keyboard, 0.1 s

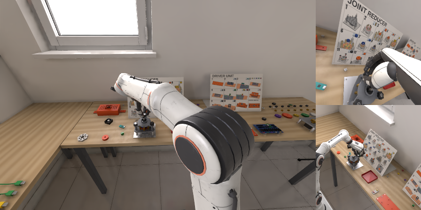R -88 472 604, -1 100 0, 51 0 86, 14, tips 21 51 176, 34 87 177, 8 86 177, -14 57 90, -30 56 80. Base. Camera 586, 0 56 83, 100 0 0

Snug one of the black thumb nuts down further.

> e9 x14
